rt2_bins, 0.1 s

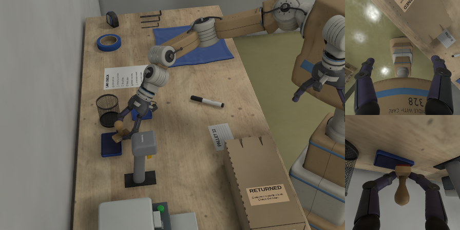R 569 -590 59, 67 -16 -73, 27 96 4, 23, tips 0 -20 145, 0 20 146. L 347 -15 319, 0 0 -100, 0 -100 0, 126, tips 0 75 146, 0 -74 147. Camera 1243 213 1098, -56 -47 -68, -62 79 -4

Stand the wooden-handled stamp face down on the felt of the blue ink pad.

0 132 123 125 126 129 114 238 128 128 128 128 128 128 128 128 128 128 128 128 0 128 128 128 128 128 128
